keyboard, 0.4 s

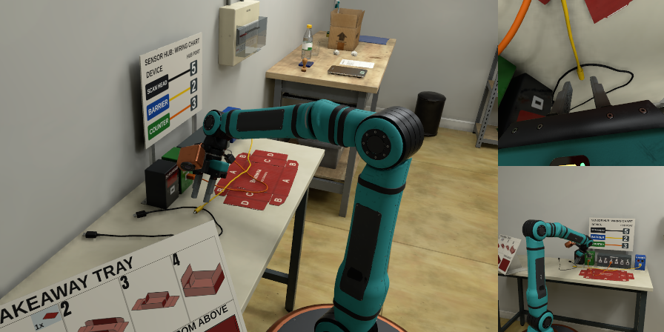R -113 720 1195, -23 89 -39, 86 -1 -51, 34. Base. Camera 767, 2 45 89, 100 -5 0

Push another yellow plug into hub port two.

> a1 f22 s8 i1 e3 x10
